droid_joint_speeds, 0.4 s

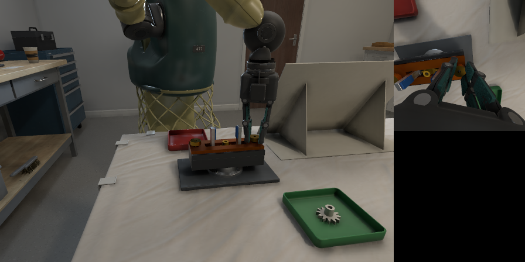R joints 125 25 33 106 -62 -47 101, 725 -151 107, 0 0 -100, 74 67 0, 20. Torso joints 591. Base. Camera 1126 -552 334, -80 47 -37, 51 86 -1

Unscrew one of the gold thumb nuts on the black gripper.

[-0.07, 0.09, 0.14, 0.01, -0.16, -0.12, -0.86, 0.90, 0.000, 0.000, 0.000, 0.000]
